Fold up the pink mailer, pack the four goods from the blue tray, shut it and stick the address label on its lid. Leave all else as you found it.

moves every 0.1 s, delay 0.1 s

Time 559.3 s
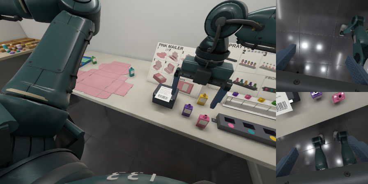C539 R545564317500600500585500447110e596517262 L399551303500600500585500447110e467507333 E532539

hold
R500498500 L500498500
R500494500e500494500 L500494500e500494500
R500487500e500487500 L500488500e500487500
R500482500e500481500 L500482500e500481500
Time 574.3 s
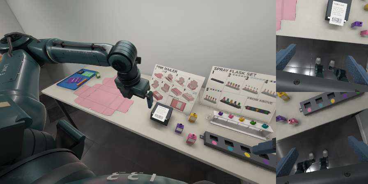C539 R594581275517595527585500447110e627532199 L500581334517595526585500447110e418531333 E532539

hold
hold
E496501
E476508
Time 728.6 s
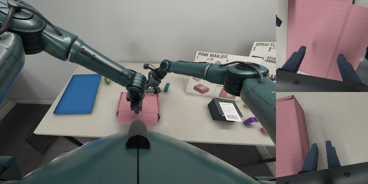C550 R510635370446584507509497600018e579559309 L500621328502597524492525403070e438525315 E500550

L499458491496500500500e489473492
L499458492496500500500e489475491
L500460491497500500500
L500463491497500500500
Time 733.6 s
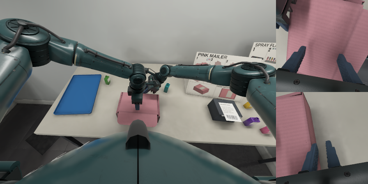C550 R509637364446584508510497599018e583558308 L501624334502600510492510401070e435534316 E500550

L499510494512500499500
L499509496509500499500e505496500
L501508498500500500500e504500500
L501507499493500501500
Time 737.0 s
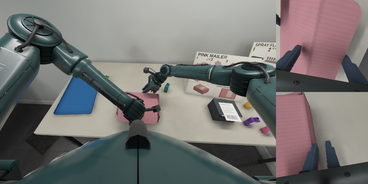C550 R510637365446584508510496599017e583558308 L500629321505589544491545411089e442533316 E500550

L501496519
L501498520500499500500
L501500520496499501500
L500501521493499501500
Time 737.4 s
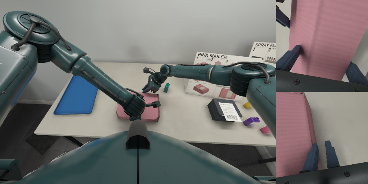C550 R510637365446584509510496599016e583558308 L500627327505588547491547412091e441531316 E500550

L500504521491499501500
L499507519489499501500e498501500
L499509513491499500500e499501500
hold
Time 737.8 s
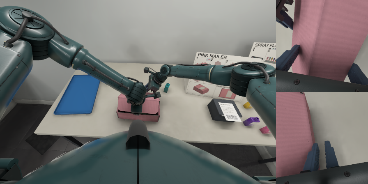C550 R510637366447584510511495599015e583558309 L501626334504592539490539408096e440529316 E500550

hold
L498509500494499501492
hold
hold
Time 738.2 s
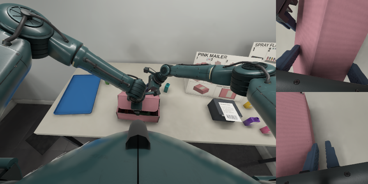C550 R510637365446584510511496599016e583558309 L501626336504592538491538408094e440528316 E500550

L498510499494499500504
L498510499495500500500
L498510502501500500500
L498511506506501500500e498514502
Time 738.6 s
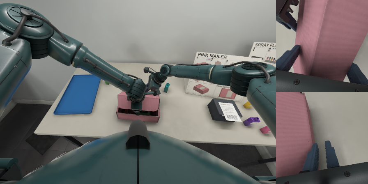C550 R510637365446584509511496599016e583558309 L501626336504592539491539408093e440528316 E500550

L499513508506501500500e497519502
L500514509504501499500e496520502
L501513507
L500513504498500500490
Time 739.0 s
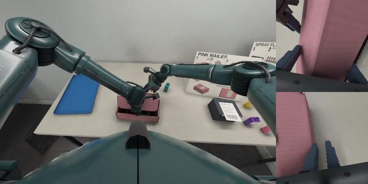C550 R510637365446584509511496599017e583558308 L502629338506587549490550414089e440535316 E500550

L499511502494500501509
L499511498489499501500
L499507498489499501500
L499505496488499501500
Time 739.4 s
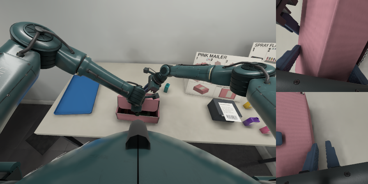C550 R510637365446584509510496599017e583558309 L502631340506588547489547413092e440536316 E500550

L499504495488500502500
L499504494488500501493
L499505494490500501500
L499507493492500501504
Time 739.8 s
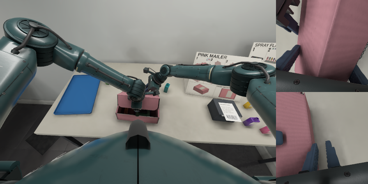C550 R510637364446584508510497599018e583558309 L502630339505592539489539409093e439534316 E500550

hold
hold
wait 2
L497505491497500500500
L495501486500501500500
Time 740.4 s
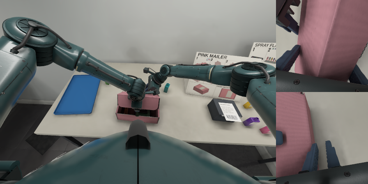C550 R510637364446584508510497599018e583558309 L502629339504593538489538408093e439534316 E500550

L495496483
L497490482497500501500e499488498
L498482481495500501509
L498475482494500501500
